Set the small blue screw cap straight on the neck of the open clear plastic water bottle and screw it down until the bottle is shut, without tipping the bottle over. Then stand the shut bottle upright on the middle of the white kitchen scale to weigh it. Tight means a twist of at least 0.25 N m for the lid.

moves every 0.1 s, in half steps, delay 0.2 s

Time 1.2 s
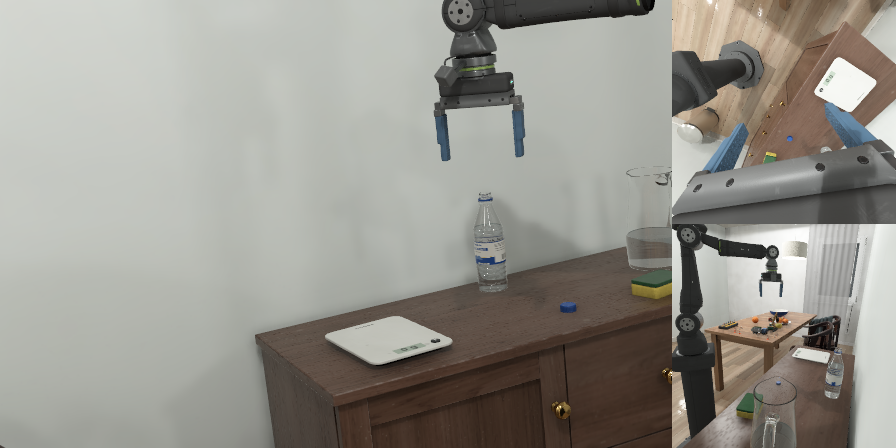C512 R552566652500600500407500538110

hold
R503502513502484501500
R505506533506458502497
R509510558510436501507
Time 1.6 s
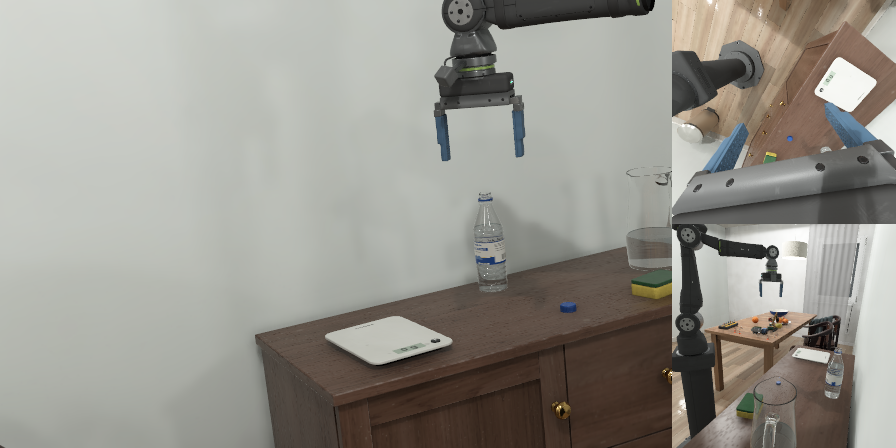C512 R552566653500600501406500534110

R513514578515424500496
R515518596515418498500
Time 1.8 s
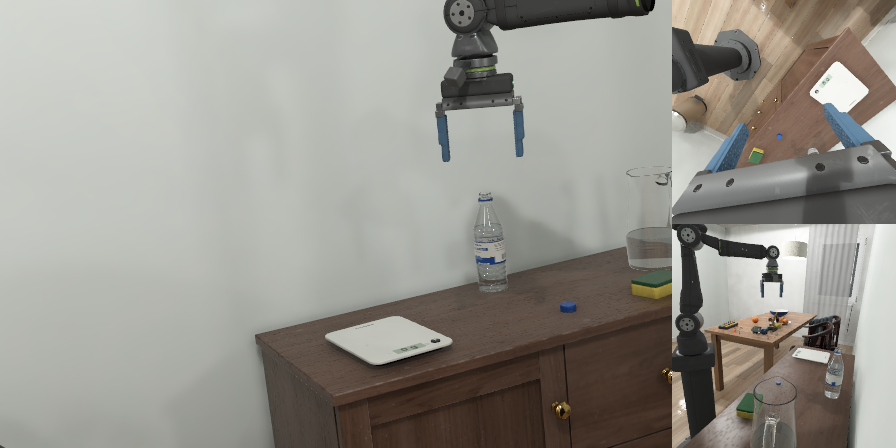C512 R553568661498600505400498504107

R516518600516414496491
R517520604519408493500
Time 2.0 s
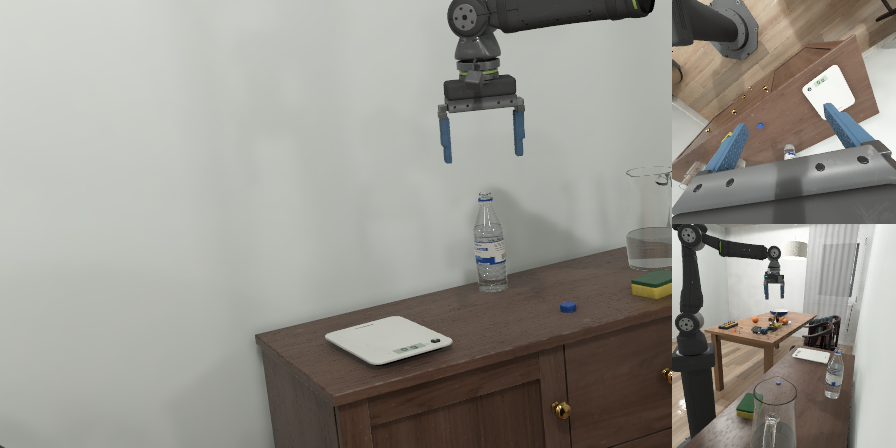C512 R555569668497600508402499481107

R518518607521404491495
R517522609522400488500
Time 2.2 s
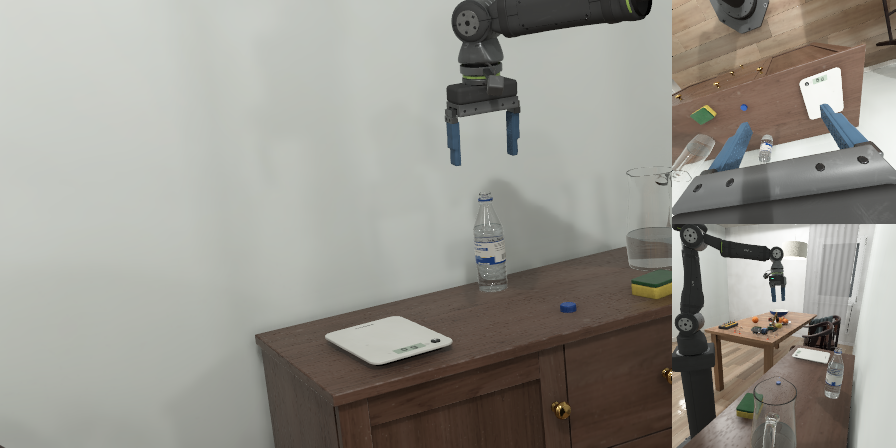C512 R557572682495599515419505442093

R517522609523398484495
R519524609524394480500
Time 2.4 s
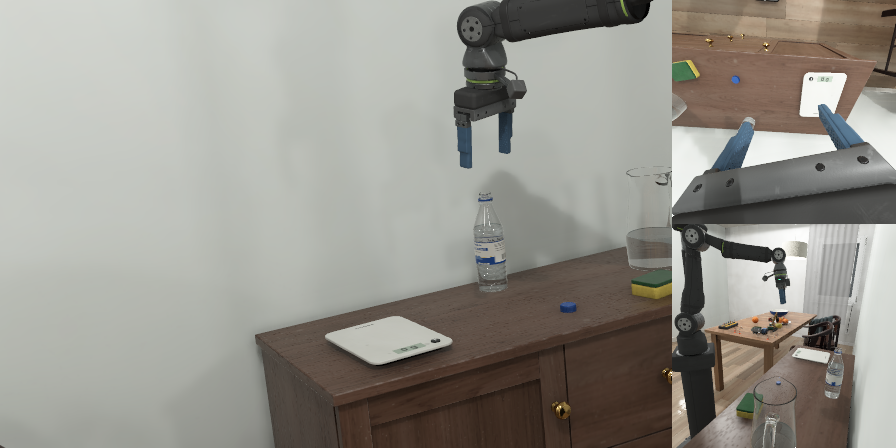C512 R558573691494598519438511423093

R519522609527394476495
R518522607528396475500
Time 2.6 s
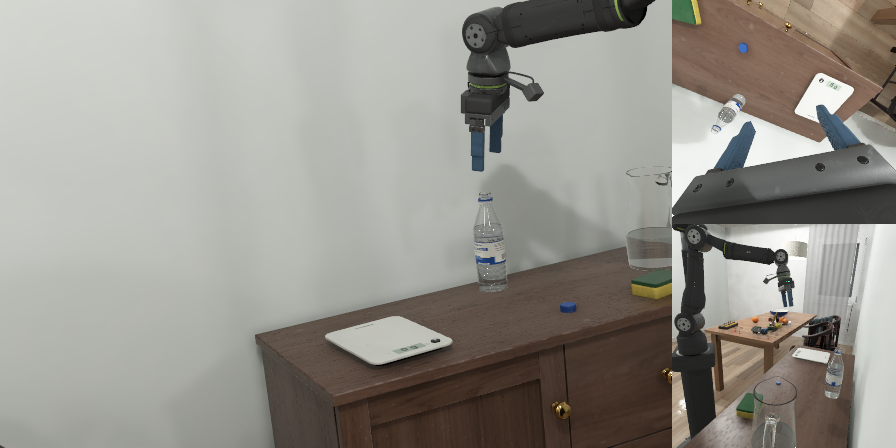C512 R561576702492597524473521406088

R516524606527400470496
R515524608529400469500
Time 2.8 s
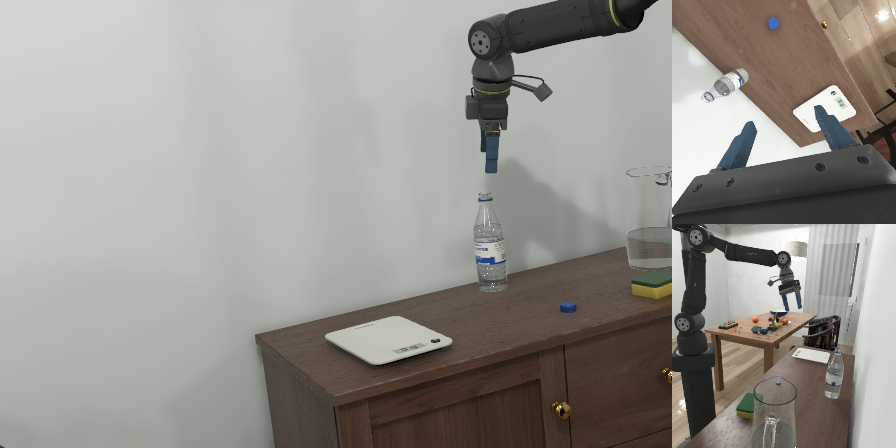C512 R563578714491595530512531406083

R515524608530402467495
R516524606529408464500
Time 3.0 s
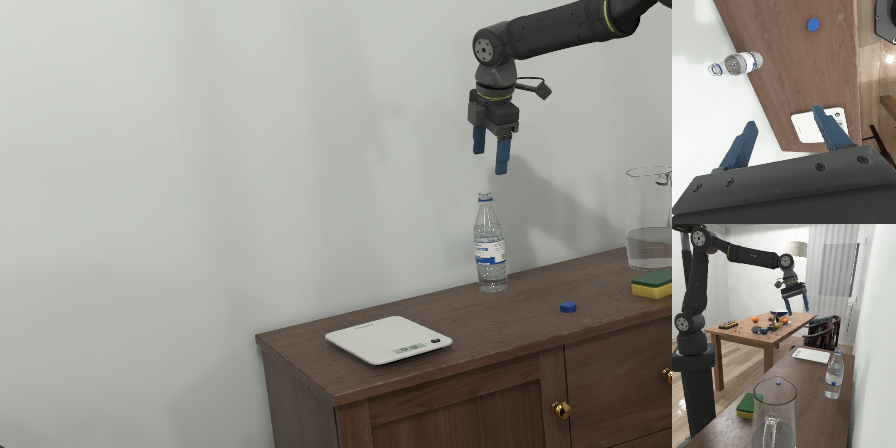C512 R564581725489593536549537421079

R515528608529412462496
R514528606529416462500
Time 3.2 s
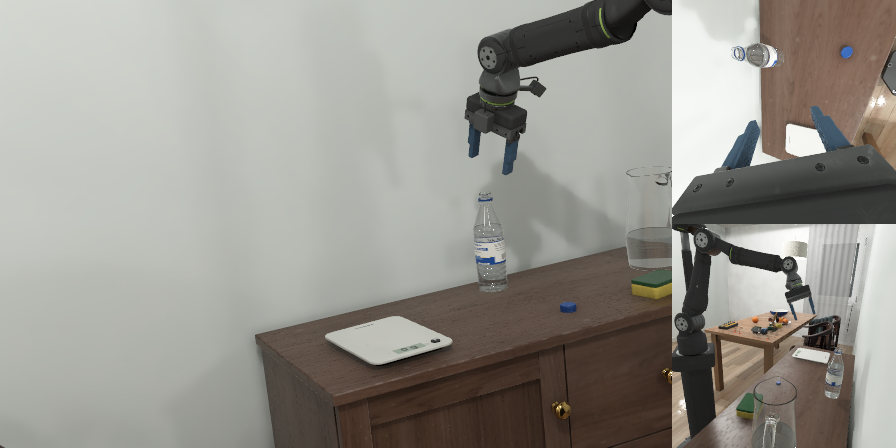C512 R566583736488590541576535446074

R512528605527422464500
R510532598524432465500
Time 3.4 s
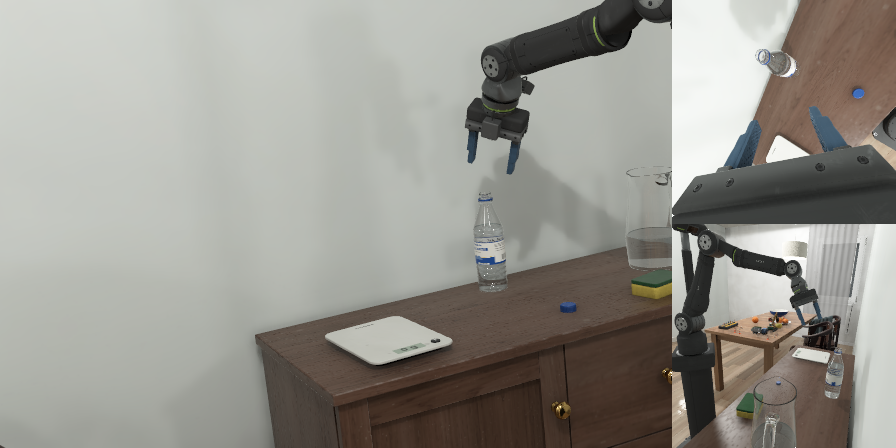C512 R568586748487588546593527476070

R508538590524438467500
R501538569520454474500
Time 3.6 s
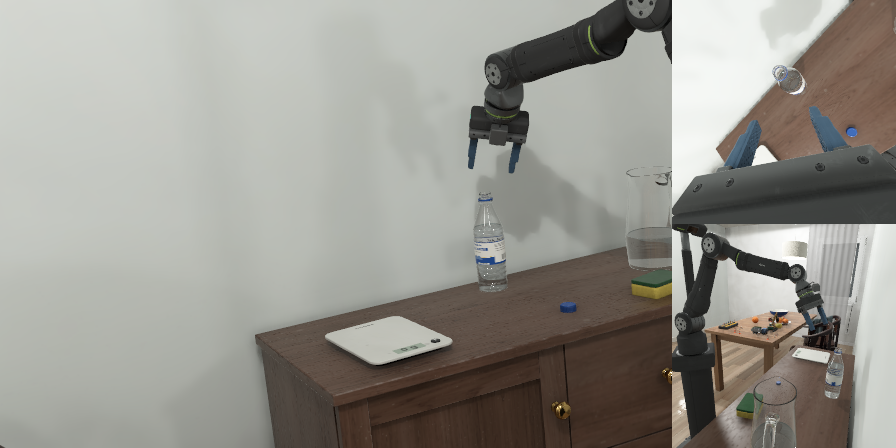C512 R570591761485585551599512509070

R497536549513472485500
R495526526506488493500
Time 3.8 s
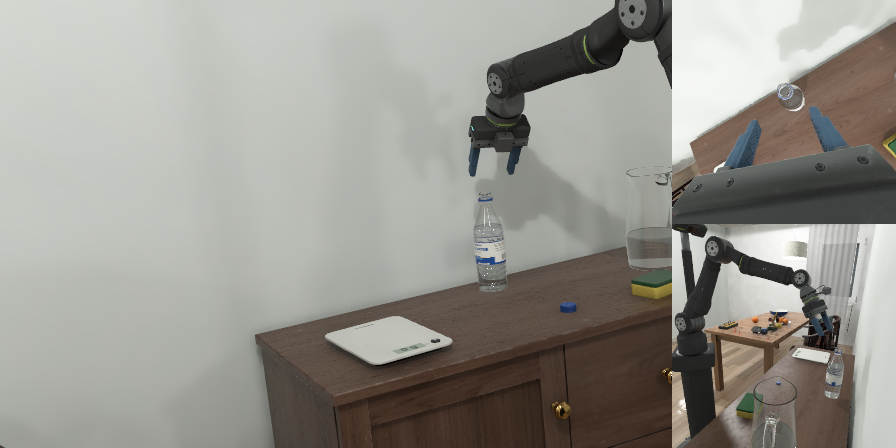C512 R570595768485583553597502525070

R496518513
R496510507
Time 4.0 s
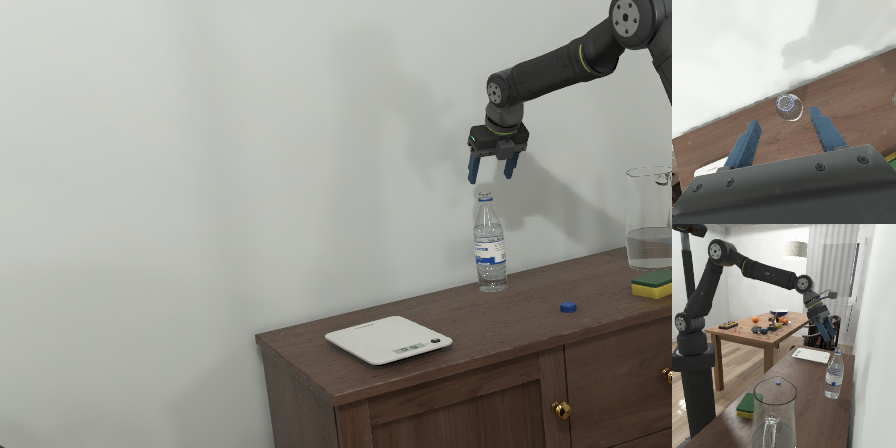C512 R570597770484583554596500527070

hold
hold
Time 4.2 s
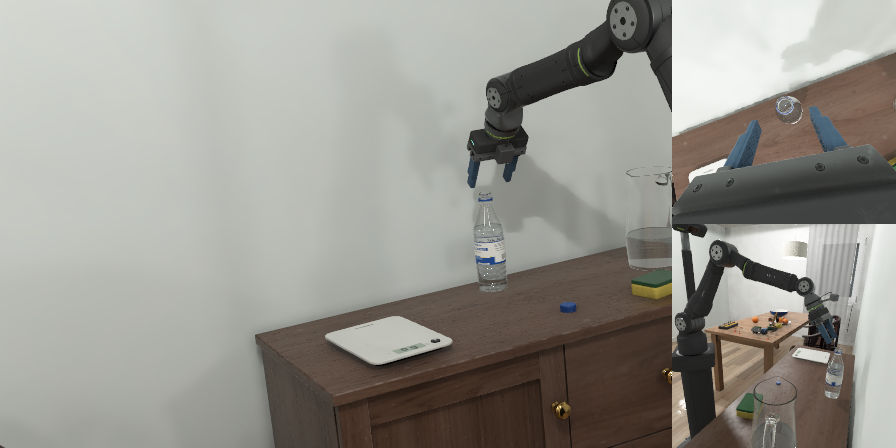C512 R569598771484583554596500528070

R500500500
hold
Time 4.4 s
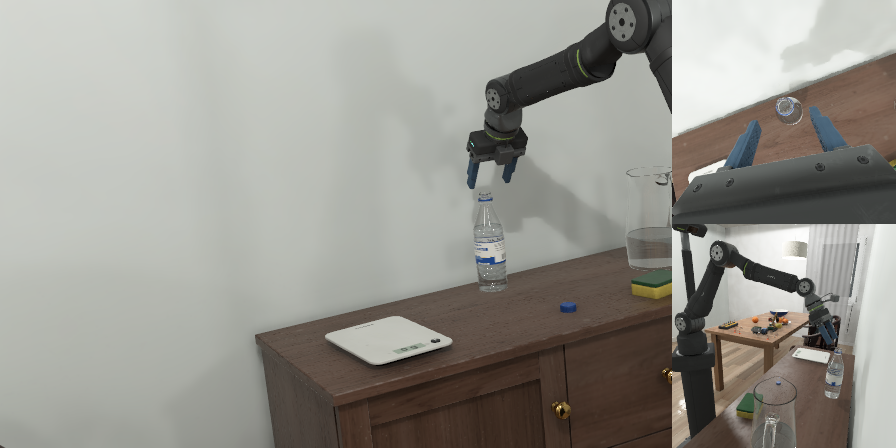C512 R569598771484582554596500528070

hold
R499502502500500500491
R497514512
R495530524500500500482
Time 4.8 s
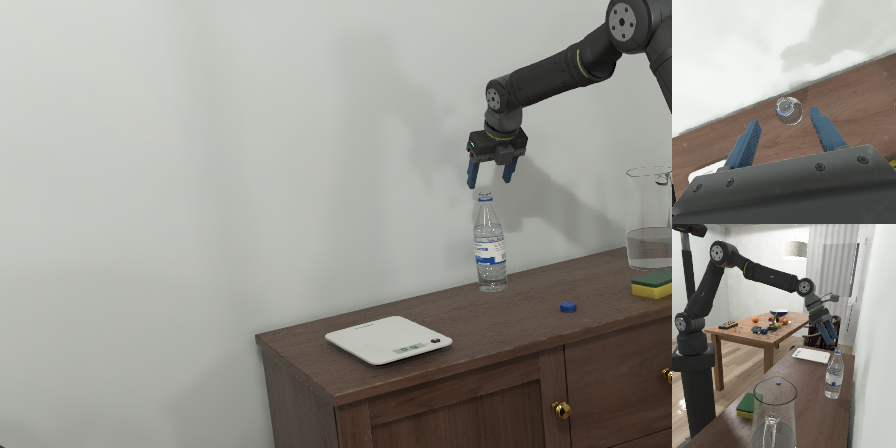C512 R569599771484582554596500528070

R493540531
R492540529500500500496
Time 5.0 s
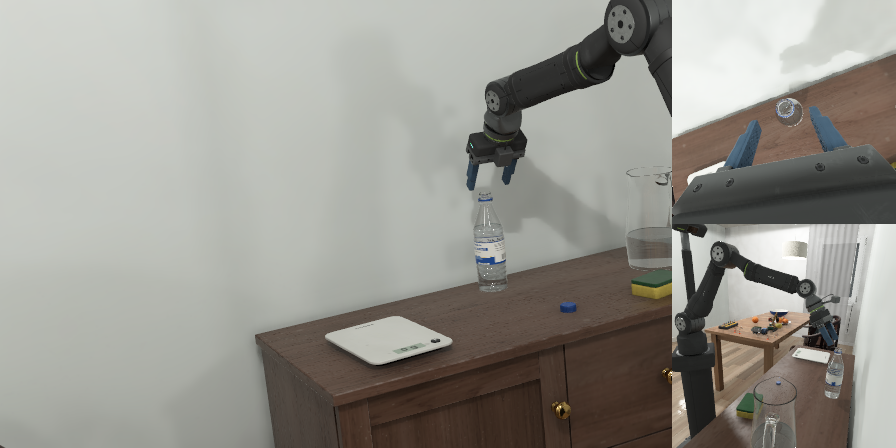C512 R569603774484583554596500528052

R492532521
R496522513
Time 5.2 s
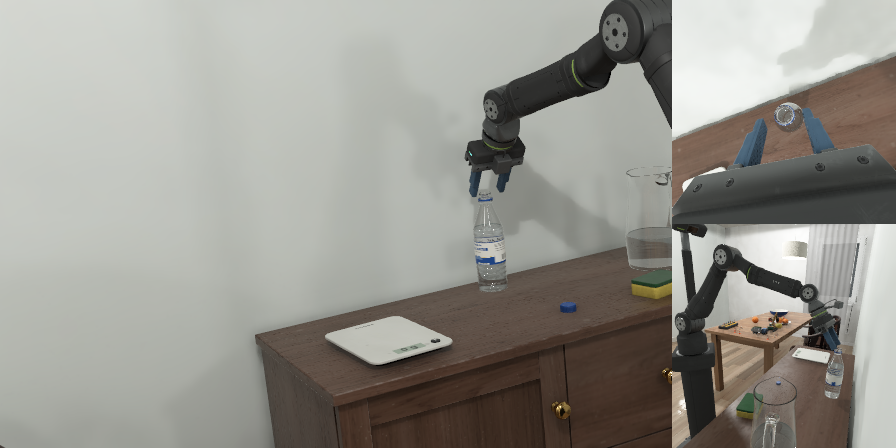C512 R568606777484583554596500528048

R498510508
hold
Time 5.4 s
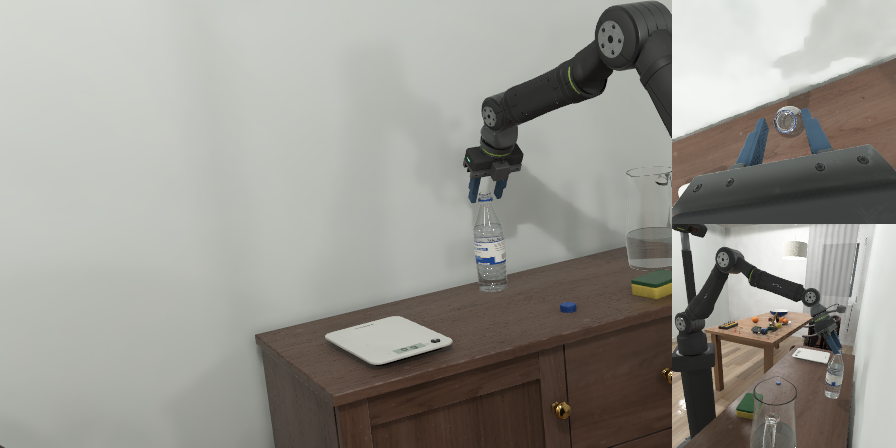C512 R567608778484583554596500528048

hold
R500500500500500500460
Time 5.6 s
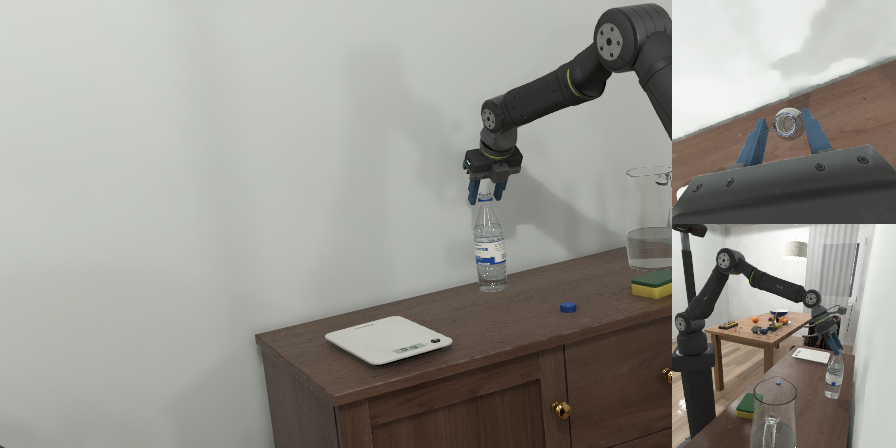C512 R567608779484583554596500528048

R500500500500500500460
R500500500500500500460
R501502498500500500462
